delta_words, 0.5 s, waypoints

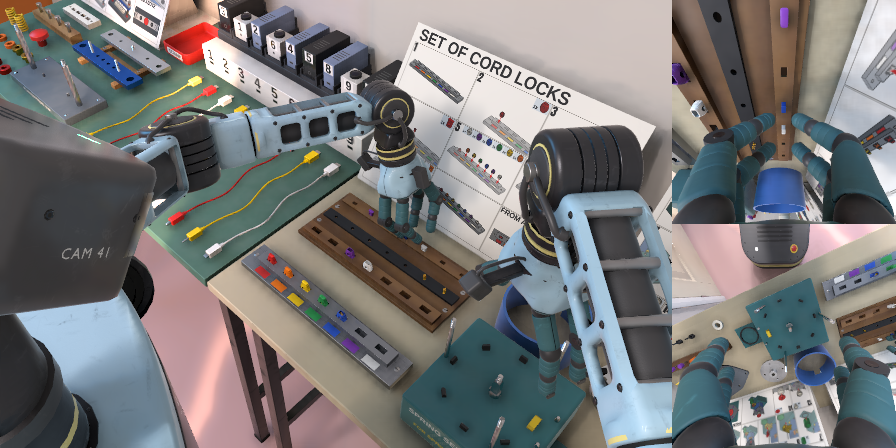R 187 542 355, 0 100 0, -40 0 92, 112, tips 19 -66 131, 19 66 131, -19 66 131, -19 -66 131. L 118 743 682, 24 94 -24, 70 0 71, 16, tips 19 16 131, 19 -17 131, -19 -17 131, -19 17 131. Base. Camera 791, -1 73 68, 100 2 0

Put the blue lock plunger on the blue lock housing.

R right 0 L down 15 close 1t500500500i500500500m500500500r500500500 B500500500
